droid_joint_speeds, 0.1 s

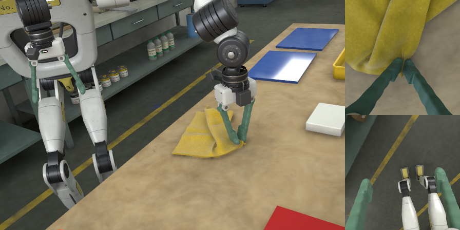R joints 139 -8 -96 100 -79 16 -162, 428 71 963, 0 0 -100, 0 -100 0, 124. L joints -45 141 41 61 -57 28 129, 667 540 836, 0 0 -100, -24 97 0, 3. Torso joints 382. Camera 1435 287 1349, -88 10 -47, 18 98 -13

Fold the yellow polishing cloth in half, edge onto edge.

[0.00, 0.00, 0.00, 0.00, 0.00, 0.00, 0.00, 0.00, 0.03, 0.00, 0.00, 0.02, -0.02, 0.00, 0.01, 1.00, 0.000]
